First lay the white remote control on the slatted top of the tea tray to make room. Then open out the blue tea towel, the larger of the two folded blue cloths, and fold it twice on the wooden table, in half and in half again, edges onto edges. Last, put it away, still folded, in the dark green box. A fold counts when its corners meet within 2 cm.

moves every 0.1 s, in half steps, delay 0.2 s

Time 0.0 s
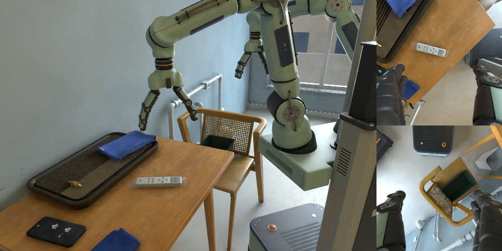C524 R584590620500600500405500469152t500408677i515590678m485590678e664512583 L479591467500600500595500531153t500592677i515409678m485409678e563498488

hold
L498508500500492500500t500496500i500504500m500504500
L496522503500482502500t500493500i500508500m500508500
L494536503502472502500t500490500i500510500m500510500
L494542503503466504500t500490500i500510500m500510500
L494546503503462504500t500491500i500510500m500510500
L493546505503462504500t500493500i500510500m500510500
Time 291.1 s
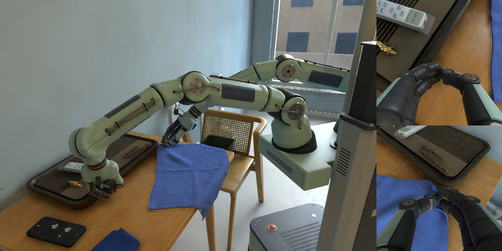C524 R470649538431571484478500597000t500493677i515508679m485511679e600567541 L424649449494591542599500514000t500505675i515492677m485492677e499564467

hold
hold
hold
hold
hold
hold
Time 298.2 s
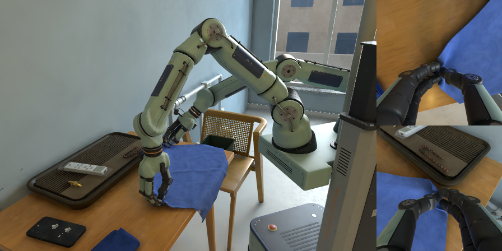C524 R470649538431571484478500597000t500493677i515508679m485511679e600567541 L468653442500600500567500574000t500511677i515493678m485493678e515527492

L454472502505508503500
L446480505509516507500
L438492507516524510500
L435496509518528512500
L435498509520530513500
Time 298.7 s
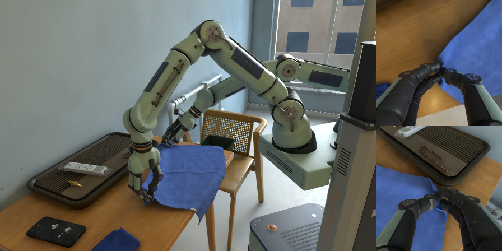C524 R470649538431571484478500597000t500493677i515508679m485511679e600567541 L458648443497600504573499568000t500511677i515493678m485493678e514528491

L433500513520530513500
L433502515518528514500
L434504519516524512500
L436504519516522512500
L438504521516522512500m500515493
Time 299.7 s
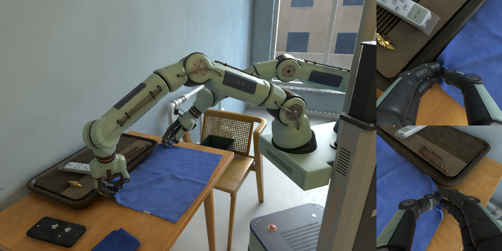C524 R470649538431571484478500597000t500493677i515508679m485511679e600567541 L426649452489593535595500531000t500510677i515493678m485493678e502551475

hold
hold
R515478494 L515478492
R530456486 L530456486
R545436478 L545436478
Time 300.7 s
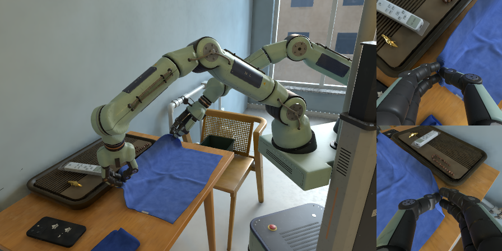C524 R485632531432570479470500595000t500493677i515508679m485511679e611542545 L440632445488593536596501529000t500510677i515493678m485493678e512536474

R577500469500464500500 L576500465504510499500
R574522468500466500500 L574522464502510500500
R570540468498468498500 L570540466502510500500
R564548469498470498500 L564548467502508500500
R555552474498476498500 L555550472502506498500
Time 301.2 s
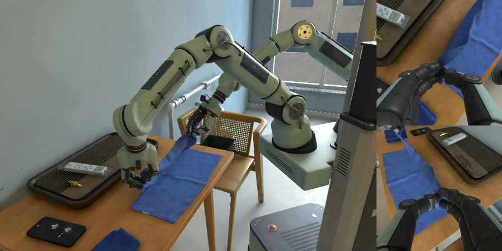C524 R504633522441570461444499583000t500493677i515508679m485510679e619536562 L459633436491592539598501521000t500510677i515493678m485493678e518531469

R544546480500484498500 L545546478500504498500
R536542483 L536542483
R534542483 L532540483
R530540486 L530538486
R525534489498500500500 L527534488
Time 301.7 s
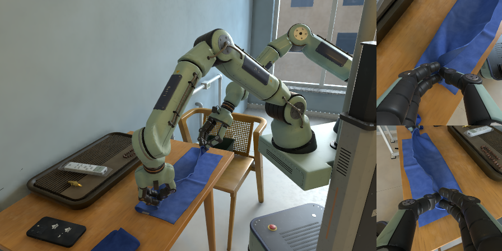C524 R515645516446571454434499576000t500493677i515508678m485510679e619541572 L470645430493591540598500518000t500510677i515493678m485493678e518534465

R517522492 L517520492
L506506497
hold
hold
hold
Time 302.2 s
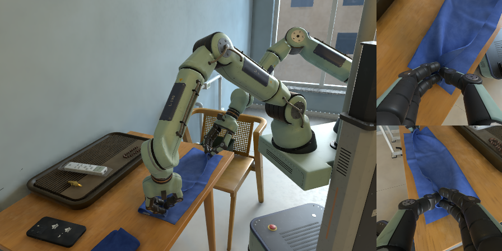C524 R519650515446570454435500576000t500493677i515508678m485510679e619544575 L474649429493592540598500518000t500510677i515493678m485493678e517535463

R500498500508492499500 L502498500499510506500
R500498500516482498500 L502496500497522510500
R500496498524474497500 L504496497494534517500
R502496500529468494500e489468409 L504494499493542521500
R502492498532466496500 L506494499493544523500
R502492498532466496500 L504494499495546523500
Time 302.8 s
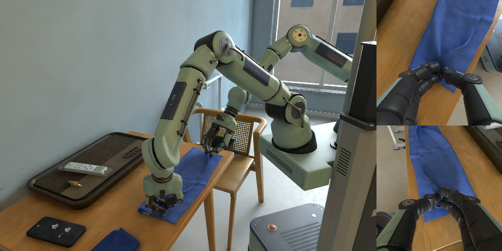C524 R519650515452575455427494568000t500493677i515508678m485510679e618541567 L474649428492592539600507504000t500510677i515493678m485493678e518534463

R502496498534466495500 L504494499495546523500
R502498498533464493500 L504496499493546523500
R501500496533464493500 L506498497493544521500
R502500498534466495500 L506500499493544521500
R503500495534466495500 L506500499495546523500
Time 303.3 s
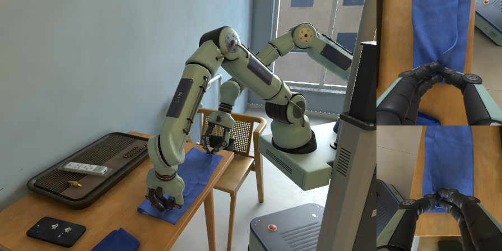C524 R520648514468589466409482538000t500493677i515507678m485510679e615537547 L475648428488592538589527463000t500510677i515493678m485494678e522530462

R503502495532466496500 L506500497495546523500
R503504495532466496500 L506500497493544523500
R504504497530468496500 L504502499493542521500
R504500497524474497500 L504500499496532517500
R502502500518482498500 L504500497497522510500
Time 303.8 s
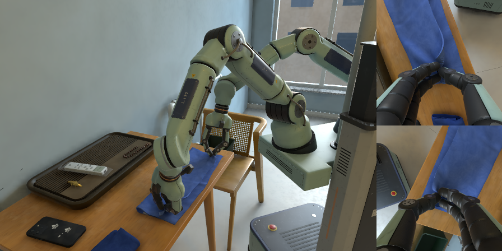C524 R521649514480597485402480503000t500493677i515507678m485510679e612539533 L476648428485591538560539431000t500510677i515493678m485494678e525529459

L502500500499512506500
R500500500504498499500
hold
hold
hold
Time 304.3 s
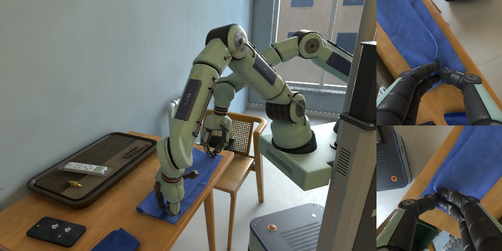C524 R521650514483598495402483486000t500493677i515507678m485510679e612541526 L477648428484591539543542420000t500510677i515493678m485494678e527529458

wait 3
Rt500509495i500493497m500491496 Lt500487493i500508495m500508496
Rt500496498i500505499m500502498 Lt500503498i500494499m500493499
Rt500486500i500513500m500510499 Lt500515500i500483500m500482501
Rt500484500i500515500m500512499 Lt500518501i500481501m500481501
Rt500487501 Lt500515501
Rt500495500i500505500 Lt500506500i500494500m500494500
Rm500501500 Lt500501500i500499500
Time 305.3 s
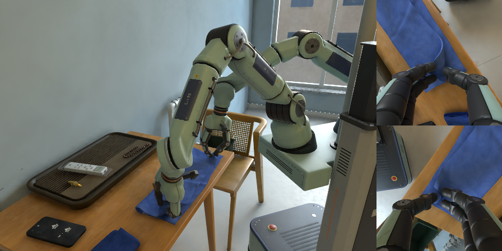C524 R521650514483599495402483487013t500482676i515517678m485517678e612541526 L477648428484591539543542420020t500522676i515480678m485480678e527529458

hold
hold
R504476501 L505476491
R511450505 L510454483
R519436509498502500500 L512438486500498500500
R529440518498504500500 L510442501498492498500
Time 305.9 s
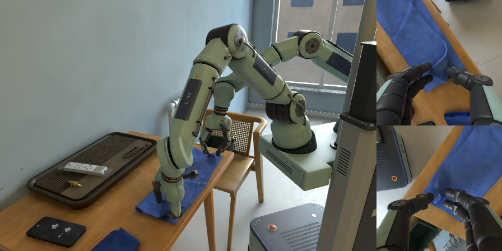C524 R522647514483598495402483487023t500477676i515522678m485521678e614538527 L477645426484591539543542420031t500527677i515474678m485474678e528527458

R549450536494516503500e551434519 L507452523495474491500
R570456553489526506500e567420531 L506460546494458485500
R581464561485532506500 L506466558492452485500
R581470561487532506500 L505472564490450485500
R576474556489530506500 L505478562492454485500
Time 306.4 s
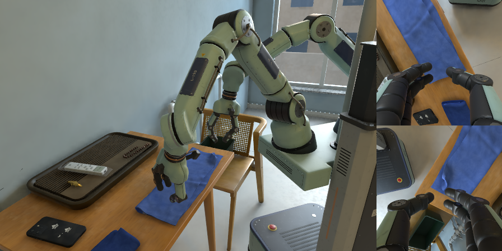C524 R532634521480598493402480497023t500477676i515522678m485521678e624525531 L480634429482593533558537428031t500527677i515474678m485474678e533518467

R572474551488526504500 L504478558492456485500
R569476549488526504500 L501480554492458485500
R565478549488524504500 L501480554492460487500
R565478548490524503500 L501480552494460487500
R563478546490524503500 L503480550494460487500
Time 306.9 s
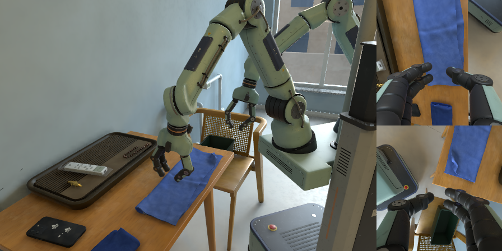C524 R551627535472595488406476526023t500477676i515522678m485521678e643509542 L481628444484597518587523456031t500527677i515474678m485474678e543507481

R563478546491524505500 L503482550494462487500
R563480548491524505500 L503482550492462489500
R565478548488524504500 L503482552492460489500
R569478547488524504500 L505486554492458487500
R571478549489526506500 L508490555494458485500
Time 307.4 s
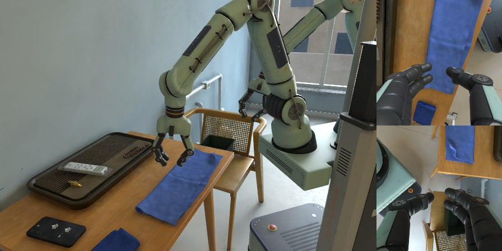C524 R569621548463592486417474550023t500477676i515522678m485521678e665500552 L482622459491599507599510491031t500527677i515474678m485474678e553501488

R580478552489528506500 L512492559494458487500
R590478554487530506500 L519496564495458493500
R600478553487532506500 L526502571497460496500
R606480550487532506500 L532510570500462498500
R606482548484530500500 L536516568502464498500
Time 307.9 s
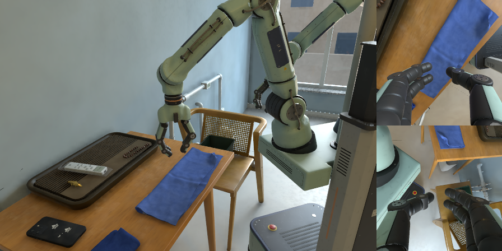C524 R587615560455588486432476569023t500477676i515522678m485521678e685497556 L484620472499600500597501524031t500527677i515474678m485474678e556500490

R606484548481528495500 L540520567502466500500e521492517
R604484550479526491500 L540520567500466500500
R604484550478524489500 L542522567500464500500
R604484550479524491500 L540522567502464500500
R606484548479526493500 L540522567502466500500
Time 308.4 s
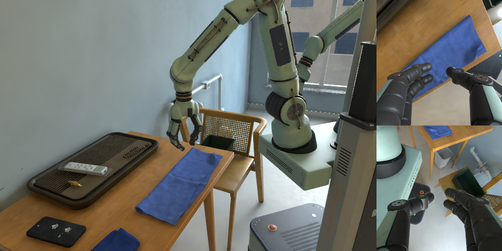C524 R614610573451586486453488587023t500477676i515522678m485521678e714497555 L494624490500600499584500554031t500527677i515474678m485474678e562498493

R608484548479526497500 L540522567500466500500
R608484550482528500500e578524467 L540522567500466500500
R604484548484530504500e577528461 L539522565500466500500
R599486545489530508500 L539520561502466500500
R582488537493526505500 L531516550502472502500
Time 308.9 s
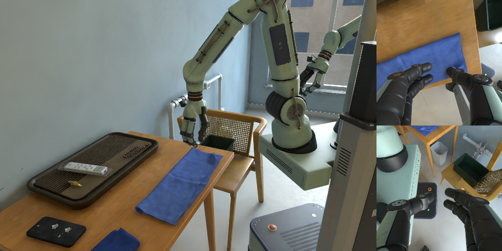C524 R645605586447583482478507597023t500477676i515522678m485521678e739504545 L505631509500600499561500579031t500527677i515474678m485474678e565497496

R558492526496520503500 L521512533502482502500
R530496516498512500500 L511508519500490500500
R511498507
hold
R500500502 L500500500502500500500
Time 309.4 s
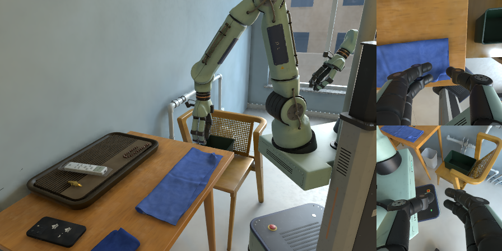C524 R660603593440579488495511599023t500477676i515522678m485521678e748508537 L511634518500600499546501589031t500527677i515474678m485474678e565497498

hold
hold
L498520500500498500500t500499500
L498542498500496500500i500501500m500501500
L497560496500496500500
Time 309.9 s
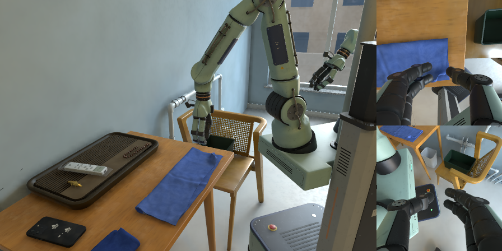C524 R660603593441580488495511599023t500477676i515522678m485521678e748508537 L511635519500600500546500589031t500527677i515474678m485474678e563497497

L497564496500496500500
L500556498
L500544500
L500524502
hold
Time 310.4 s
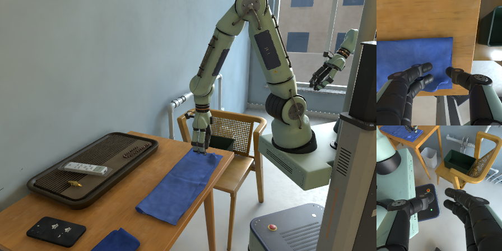C524 R660603593441580488495511599023t500477676i515522678m485521678e748508537 L511649518501600500543500590029t500526677i515475678m485475678e547504492

hold
hold
hold
hold
L500504498
L500510498
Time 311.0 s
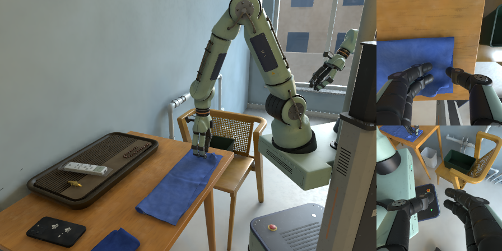C524 R660603593441580488495511599023t500477676i515522678m485521678e748508537 L511651518500600500543500590029t500526677i515475678m485475678e546504492

L500512500
L500512500
L500500500
L500498500
Li500499500
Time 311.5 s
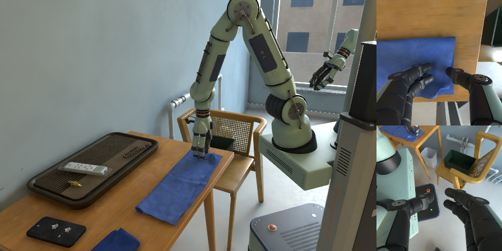C524 R660603593441580488495511599023t500477676i515522678m485521678e748508537 L511652518500600500543500590029t500526677i515475678m485475678e544505492

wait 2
Li500499501
Lt500498500i500501500m500502500
Lt500495500i500504500m500504500
Li500505500m500505500
Lt500495500m500505500
Lt500495500i500505500m500505500
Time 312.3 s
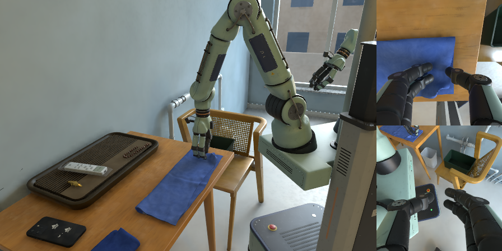C524 R660603593441580488495511599023t500477676i515522678m485521678e748508537 L511652518500600500543500590024t500523677i515477678m485477678e544505492

Lt500495500i500505500m500505500
Lt500495500i500505500m500505500
Lt500495500i500505500m500505500
Lt500495500i500505500m500505500
Lt500495500i500505500m500505500
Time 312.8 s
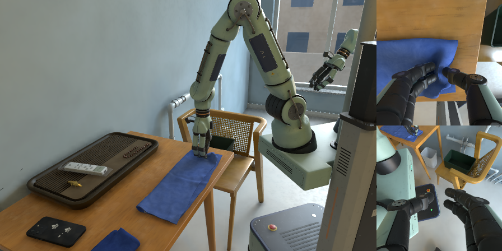C524 R660603593441580488495511599023t500477676i515522678m485521678e748508537 L511652518500600500543500590011t500517677i515483678m485483678e544505492

Lt500494500i500506500m500506500
Lt500494500i500506500m500506500
Lt500494500i500506500m500506500
Lt500498499i500507499m500507499
Li500508499m500508499
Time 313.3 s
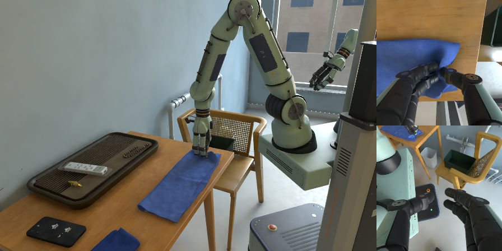C524 R660603593441580488495511599023t500477676i515522678m485521678e748508537 L511652518500600500543500590000t500511678i515489679m485488679e545505492

L500502500t500495498i500504498m500504498
Lt500491497i500505497m500505497
Lt500487495i500507496m500507496
L500500500m500508496
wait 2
L497480490502498498500
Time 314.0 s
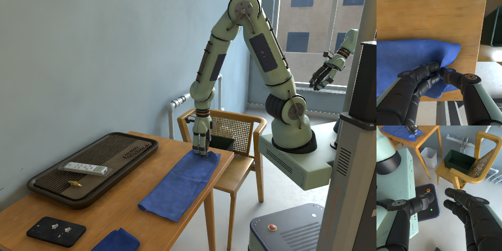C524 R660603593441580488495511599023t500477676i515522678m485521678e748508537 L511652518500600500543500590000t500510678i515491679m485490679e545505492

L493460479504498497500
L488444471506500497500
L486438470508500497500
L481434464510500497500
L480434458510500497500
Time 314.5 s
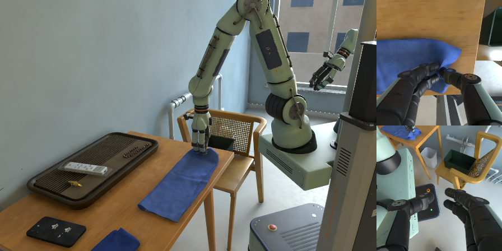C524 R660603593441580488495511599023t500477676i515522678m485521678e748508537 L509645515501600502542498591000t500510678i515491679m485490679e553501494

L474438445511500494500
L468442430515500492500
L464448418519500489500
L462454412519500489500
L462462412519500489500
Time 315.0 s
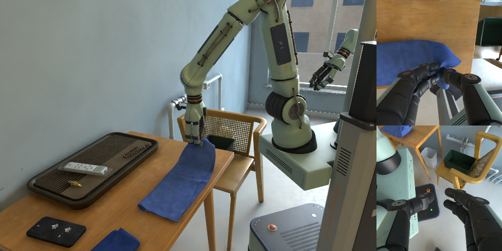C524 R660603593441580488495511599023t500477676i515522678m485521678e748508537 L502627500506599514541485590000t500510678i515491679m485491679e563497494

L462464412519502489500
L468470426515502492500
L476478445511500494500
L487488467
L496496484502500498500
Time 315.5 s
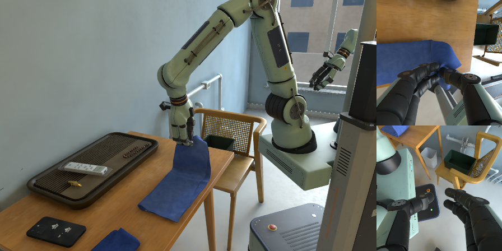C524 R660603593441580488495511599023t500477676i515522678m485521678e748508537 L494617481513595529540469586000t500510678i515491678m485491678e553501489

hold
hold
hold
hold
hold
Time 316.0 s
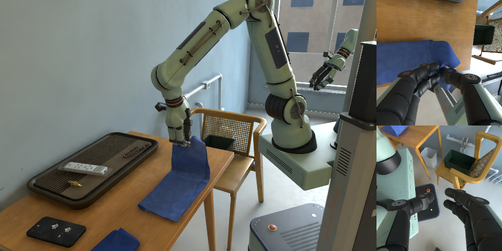C524 R660603593441580488495511599023t500477676i515522678m485521678e748508537 L492615477514594531540466585000t500510678i515491678m485491678e550502487

hold
L511504525496500501500
L523508551492500503500
L532510574489500506500
L535510580487500506500
L536516582487502506500
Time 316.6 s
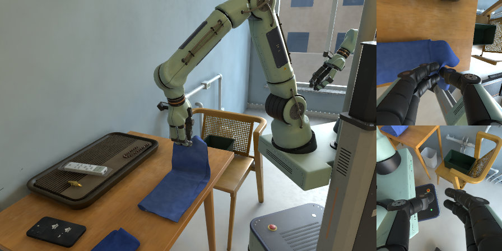C524 R660603593441580488495511599023t500477676i515522678m485521678e748508537 L495617484513595528540469586000t500510678i515491678m485491678e557500491

L535524580489502506500
L534534572492500503500
L529542567494500503500
L526550559
L524554553498500500500
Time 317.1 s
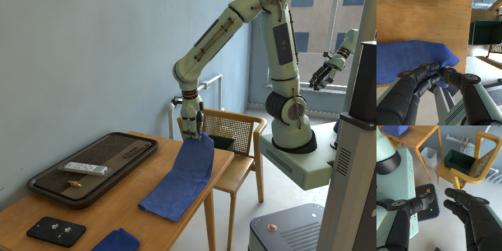C524 R660603593441580488495511599023t500477676i515522678m485521678e748508537 L504622502509598518542479589000t500510678i515491678m485491679e565497494

L520548544498500500500
L517538534498500502500
L511522521
hold
hold
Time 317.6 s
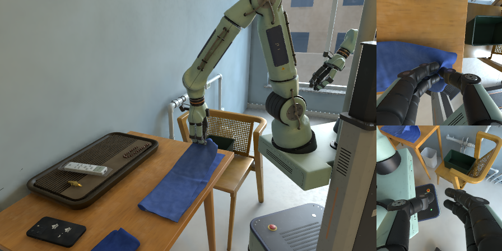C524 R660603593441580488495511599023t500477676i515522678m485521678e748508537 L510635515508598515542483589000t500510678i515491678m485491679e560498494

hold
hold
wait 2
L504510501509500495500
L508522503519500489500
L513532504526500486500
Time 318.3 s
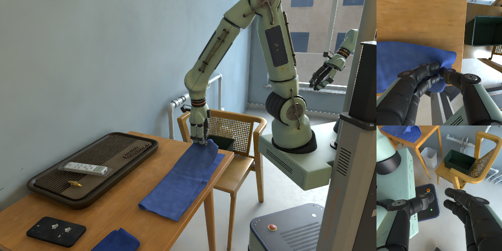C524 R660603593441580488495511599023t500477676i515522678m485521678e748508537 L510636516508598516542482589000t500510678i515491678m485491679e559499493

L513534504528500486500
L511532505525500489500
L507530505521500489500
L503528506519500491500
L499528504515498494500
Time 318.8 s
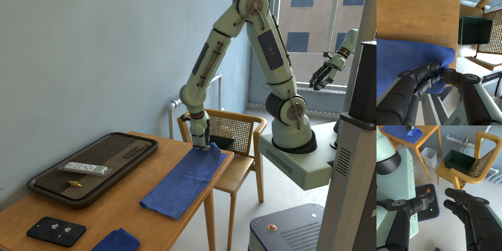C524 R660603593441580488495511599023t500477676i515522678m485521678e748508537 L513643517518592535539461583000t500510678i515491678m485491678e547504490

L499518504
L500506502
L502498500500500500500
L502500500
hold
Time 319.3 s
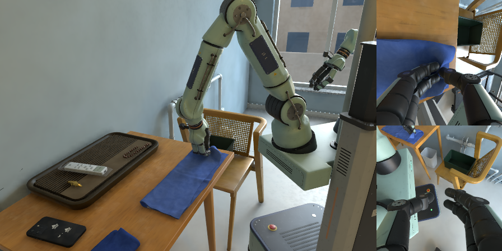C524 R660603593441580488495511599023t500477676i515522678m485521678e748508537 L513648519522587544536451579000t500510678i515491678m485491678e539509486

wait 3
Lm500508497
Lt500495496i500502498m500502498
Lt500508499i500490500m500491500
Lt500518499i500482500m500482500
Lt500520500i500481500m500481500
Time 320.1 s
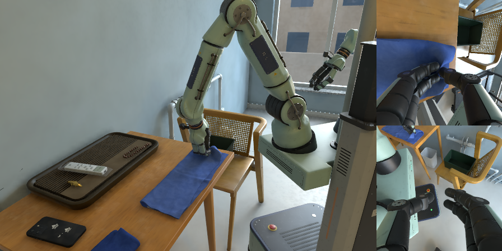C524 R660603593441580488495511599023t500477676i515522678m485521678e748508537 L513648518522587544536450579000t500510678i515491678m485491678e538509486

Lt500513500i500488500m500488500
hold
hold
hold
hold
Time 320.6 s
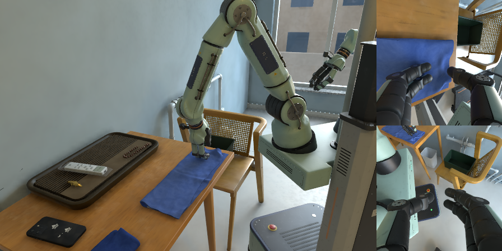C524 R660603593441580488495511599023t500477676i515522678m485521678e748508537 L513648518522587544536450579036t500530677i515472678m485472678e538509486

L500488502493502505500
L500476502481504511500
L503466504476504513500
L503466506472504514500
L505472505472504514500
L505474507472502514500
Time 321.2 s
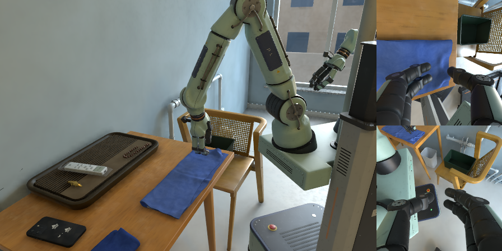C524 R660603593441580488495511599023t500477676i515522678m485521678e748508537 L513642519516594530542466584036t500530677i515472678m485472678e550502491

L507478509472502514500
L506482511472500514500
L504486512474500514500
L503488510479500511500
L503492506489500508500
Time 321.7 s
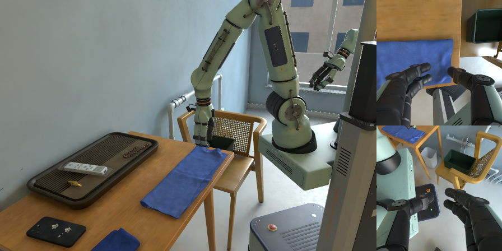C524 R660603593441580488495511599023t500477676i515522678m485521678e748508537 L514637520503600505546494589036t500530677i515472678m485472678e562498495

hold
hold
hold
L502524500500500498500
L506544499498498498500
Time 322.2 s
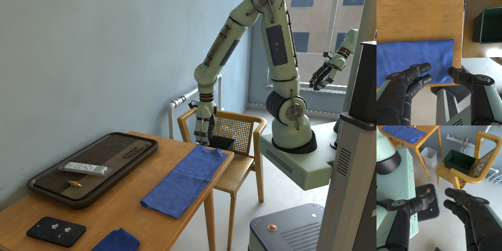C524 R660603593441580488495511599023t500477676i515522678m485521678e748508537 L515636521500600501546500589036t500530677i515472678m485472678e564497496

L506556499
L504552499
L504546501
L502538502
L500522502
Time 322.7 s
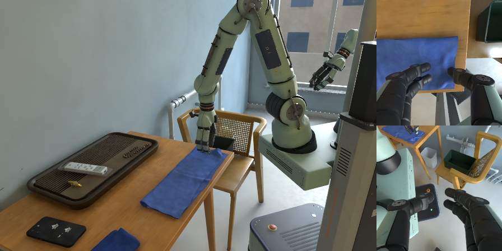C524 R660603593441580488495511599023t500477676i515522678m485521678e748508537 L516649521501600500545500589036t500530677i515472678m485472678e550502494

hold
L502500500
hold
hold
hold
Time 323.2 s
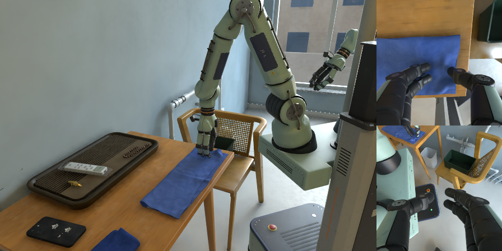C524 R660603593441580488495511599023t500477676i515522678m485521678e748508537 L516652521501600500545500589036t500530677i515472678m485472678e546504493

L500502500
hold
hold
hold
L500502500
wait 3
Lt500497500i500503500m500503500
Lt500495500i500504500m500505500
L500502500i500505500
